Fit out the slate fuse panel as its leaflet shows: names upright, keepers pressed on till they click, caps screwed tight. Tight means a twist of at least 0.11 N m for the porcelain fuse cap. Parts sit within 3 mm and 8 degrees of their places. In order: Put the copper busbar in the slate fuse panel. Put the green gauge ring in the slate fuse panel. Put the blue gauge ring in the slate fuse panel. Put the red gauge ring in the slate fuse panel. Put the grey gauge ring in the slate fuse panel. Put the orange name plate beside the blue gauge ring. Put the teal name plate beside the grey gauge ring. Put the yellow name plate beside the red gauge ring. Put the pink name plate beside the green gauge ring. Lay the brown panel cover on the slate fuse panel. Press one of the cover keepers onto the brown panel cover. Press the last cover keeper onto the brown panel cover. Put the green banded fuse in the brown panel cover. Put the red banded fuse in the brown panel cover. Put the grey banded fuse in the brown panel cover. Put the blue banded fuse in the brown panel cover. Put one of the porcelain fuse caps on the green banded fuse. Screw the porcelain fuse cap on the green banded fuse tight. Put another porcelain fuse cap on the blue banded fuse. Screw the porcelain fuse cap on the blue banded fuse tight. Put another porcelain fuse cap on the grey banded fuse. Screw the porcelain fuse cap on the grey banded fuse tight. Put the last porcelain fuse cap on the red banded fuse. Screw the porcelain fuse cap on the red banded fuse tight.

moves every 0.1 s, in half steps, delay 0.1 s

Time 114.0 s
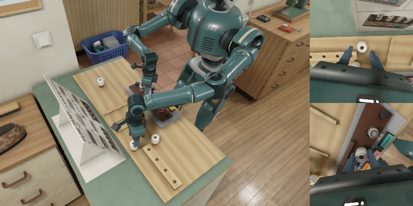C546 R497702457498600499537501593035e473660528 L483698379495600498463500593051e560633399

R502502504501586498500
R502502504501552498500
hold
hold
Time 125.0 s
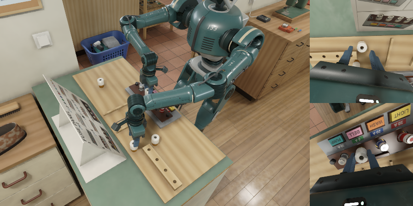C546 R498703460501600501537501407035e468643527 L483698379495600498463500593051e560633399

R499502502500614500500
R499502502500616500500
R499502502500616500500
R499502502500616500500
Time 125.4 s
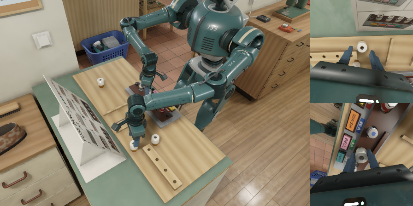C546 R499704459501600500458501409035e468645528 L483698379495600498463500593051e560633399

R499502502500616500500
R501502503500616500500
R501502503500616500500
R501502503500616500500
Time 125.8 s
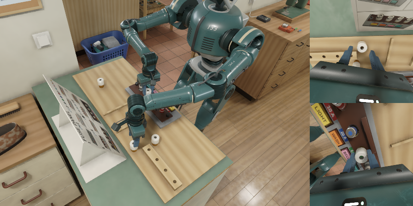C546 R499704459501600499405501469035e469649528 L483698379495600498463500593051e559633399

R501502503500616500500
R501502503500614500500
R502502504500614500500
R502502504501616498500
